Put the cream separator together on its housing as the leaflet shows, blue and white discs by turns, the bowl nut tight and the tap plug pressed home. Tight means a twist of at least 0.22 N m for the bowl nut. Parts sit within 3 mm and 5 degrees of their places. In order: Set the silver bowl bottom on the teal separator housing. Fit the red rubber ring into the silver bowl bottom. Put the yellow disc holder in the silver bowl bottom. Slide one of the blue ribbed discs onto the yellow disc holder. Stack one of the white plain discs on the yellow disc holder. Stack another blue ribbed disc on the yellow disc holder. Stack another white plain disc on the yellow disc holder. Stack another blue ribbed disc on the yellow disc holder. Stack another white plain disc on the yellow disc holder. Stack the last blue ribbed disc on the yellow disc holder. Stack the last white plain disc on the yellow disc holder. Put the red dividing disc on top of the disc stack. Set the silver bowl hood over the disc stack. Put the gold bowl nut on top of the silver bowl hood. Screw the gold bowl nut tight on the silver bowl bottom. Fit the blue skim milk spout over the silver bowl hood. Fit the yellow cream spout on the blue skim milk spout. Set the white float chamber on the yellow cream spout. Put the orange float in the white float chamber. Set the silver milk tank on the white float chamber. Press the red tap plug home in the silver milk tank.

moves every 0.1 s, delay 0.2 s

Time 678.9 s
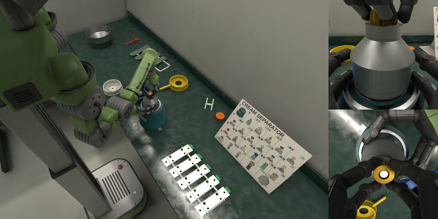C550 R478724465494600499403495522012t522488646i518516647m482511646r482489646e449680398 L475743463590510543543500410090t518551646i518446646m482445646r482551646e351704453

Rt497509495i500483492m500487493r500514493 Lt500487500i500521500m500519500r500483500
Rt497494499i500500498m500504499r500496499 Lt500498501i500506501m500506501r500496501
Rt496484501i500511500m500517501r500484501 Lt500506500i500496500m500497500r500506500
Rt497484501i500513500m500519501r500483501 Li500495500m500496500r500507500
Ri500513501
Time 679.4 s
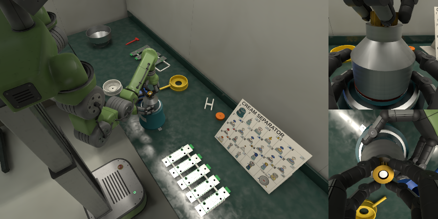C550 R478724465494600499403495522013t522487646i518516646m482510645r482488645e449680398 L475743464589510543544500410089t518552647i518447646m482446646r482552646e351704454

Li500498500r500503500
hold
hold
hold
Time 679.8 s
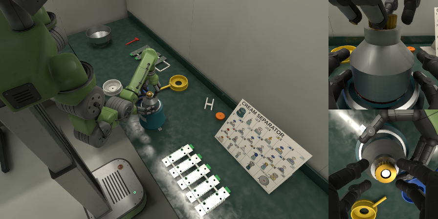C550 R478724465494600499403495523041t519471647i518529646m482529646r482471646e449680398 L475742463589510544544500410099t518557646i518442646m482443646r482558646e351704454

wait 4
R499499499500497500500 L501497500
R499499499500494499500 L502494501
R499499498500491499500 L502493501
R499499498501488499500 L502494501
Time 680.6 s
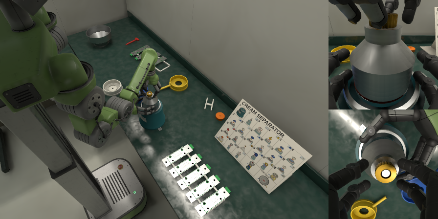C550 R478724465494600499402495521042t519471647i518529646m482529646r482471646e449680398 L475742464589510544544500410099t518557646i518442646m482442646r482558646e351704453

R498499498501485499500 L502494501
R498500498501484499500 L503494500
R498500498501483499500 L502496499
R498499499501483498500
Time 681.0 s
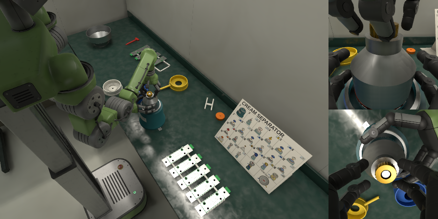C550 R478724465496600499400496505042t519471647i518529646m482529646r482471646e449680398 L476740465589510544544500410099t518557646i518442646m482442646r482558646e351704453

R497499499500483498500
R497500499500483499500 L499499499
R498499499501484499500
R499499499501487499500
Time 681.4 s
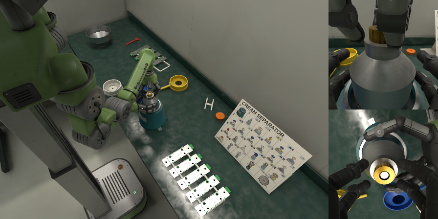C550 R477724465498600499402498480042t519471647i518529646m482529646r482471646e448679397 L477739465589510544544500410099t518557646i518442646m482442646r482558646e351704452

R499499498501490499500
R499499498500493499500
hold
R499499499500499500500
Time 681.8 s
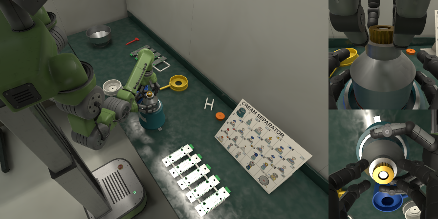C550 R477724465500600500408499462042t519471647i518529646m482529646r482471646e447679396 L477739465589510544544500410099t518557646i518442646m482442646r482558646e351704452

hold
hold
Lt500493500i500506500m500506500r500494500
Lt500487500i500512500m500512500r500488500
Li500513500m500512500r500487500
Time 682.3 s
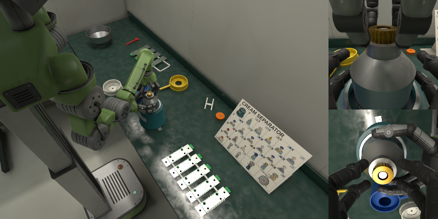C550 R476724465500600500409500459042t519471647i518529646m482529646r482471646e447678396 L477739465589510544544500410099t518557646i518442646m482443646r482558646e351704452

Lt500500501i500504501m500504501r500496501
L499499499t500496500i500512500m500516500r500485500
Lt500485499i500525498m500531498r500470498
Lt500478497i500533494m500540494r500461494
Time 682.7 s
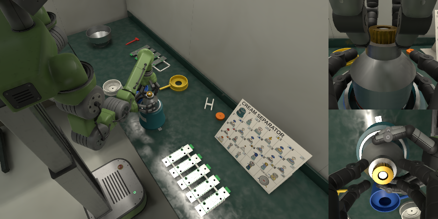C550 R476724465500600500409500459042t519471647i518529646m482529646r482471646e447678396 L477739465589510544544500410078t518548647i518454647m482448647r482551647e351704452

Lt500476495i500533491m500542491r500458491
L502505500t500487497i500521495m500537493r500464494
Lt500497500i500510498m500530496r500469496
Lt500503501i500503500m500524498r500474498
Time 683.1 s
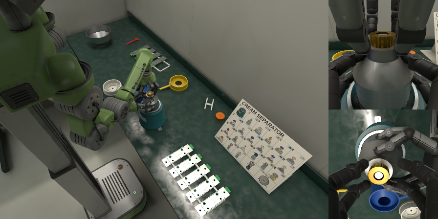C550 R475723464500600500409500459042t519471647i518529646m482529646r482471646e447678396 L476736465589508544544501410039t519528644i518473645m482453646r482548646e351704453

R503501500 Lt499506501i500499501m500519499r500479499
Lt499506501i500498501m500517499r500482499
Lt499504501i500499501m500517499r500483499
Lm500517499r500485499
